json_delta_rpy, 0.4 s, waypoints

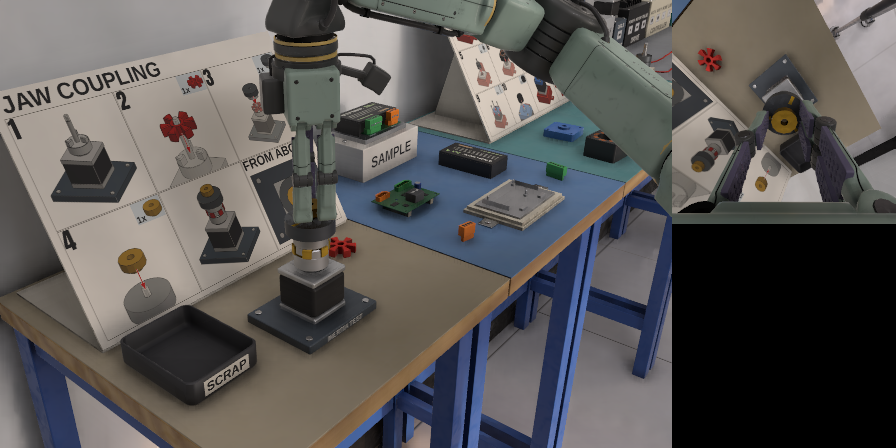R 565 278 1006, 0 0 -100, -95 31 0, 36. Camera -57 602 1322, 78 -44 -45, -50 -87 -1

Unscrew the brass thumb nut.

{"arm": {"position": {"x": 0.3, "y": 0.5, "z": -0.2}, "rotation": {"roll": 0.0, "pitch": 0.0, "yaw": -16.6}, "grip": 0.31}}
